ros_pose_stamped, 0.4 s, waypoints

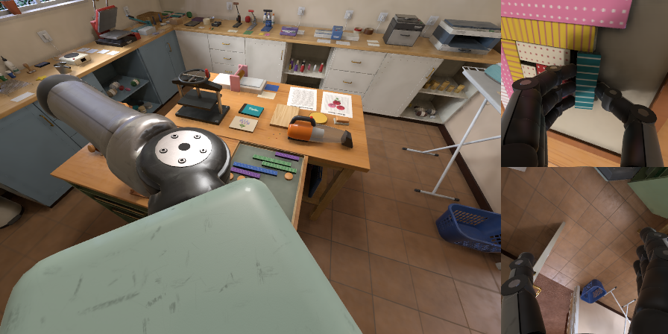R 389 -357 443, 0 0 -100, 0 100 0, 126, tips 0 -75 145, 23 74 147, 0 74 147, -23 74 147. L -69 721 32, 23 -20 -95, -73 61 -30, 21, tips 0 21 145, 23 -17 147, 0 -17 146, -23 -18 146. Base. Head 64 52. Camera 84 69 728, 27 55 -79, 90 -44 0
right_pose: {position: {x: 0.3894, y: -0.3570, z: 0.4430}, orientation: {x: 0.000, y: -1.000, z: 0.000, w: 0.001}}
right_gripper: {position: 0.1261}
right_thumb: {thumb_x: 0.0000, thumb_y: -0.0753, thumb_z: 0.1451}
right_index: {index_x: 0.0230, index_y: 0.0736, index_z: 0.1467}
right_middle: {middle_x: 0.0000, middle_y: 0.0736, middle_z: 0.1467}
right_ring: {ring_x: -0.0230, ring_y: 0.0736, ring_z: 0.1467}
left_pose: {position: {x: -0.0693, y: 0.7210, z: 0.0320}, orientation: {x: -0.417, y: 0.896, z: -0.139, w: 0.065}}
left_gripper: {position: 0.0209}
left_thumb: {thumb_x: 0.0000, thumb_y: 0.0212, thumb_z: 0.1447}
left_index: {index_x: 0.0230, index_y: -0.0173, index_z: 0.1468}
left_middle: {middle_x: 0.0000, middle_y: -0.0174, middle_z: 0.1464}
left_ring: {ring_x: -0.0230, ring_y: -0.0178, ring_z: 0.1462}
base: {forward: 0.0000, left: 0.0000, turn_left: 0.000}
head: {pan: 1.113, tilt: 0.906}

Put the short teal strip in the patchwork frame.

right_pose: {position: {x: 0.3892, y: -0.3573, z: 0.4430}, orientation: {x: 0.000, y: -1.000, z: 0.000, w: 0.001}}
left_pose: {position: {x: -0.0707, y: 0.7199, z: 0.0332}, orientation: {x: -0.417, y: 0.896, z: -0.141, w: 0.064}}
left_gripper: {position: 0.0240}
left_thumb: {thumb_x: 0.0000, thumb_y: 0.0222, thumb_z: 0.1446}
left_index: {index_x: 0.0230, index_y: -0.0183, index_z: 0.1468}
left_middle: {middle_x: 0.0000, middle_y: -0.0185, middle_z: 0.1464}
left_ring: {ring_x: -0.0230, ring_y: -0.0188, ring_z: 0.1462}
base: {forward: -0.0002, left: 0.0000, turn_left: 0.000}
head: {pan: 1.112, tilt: 0.906}
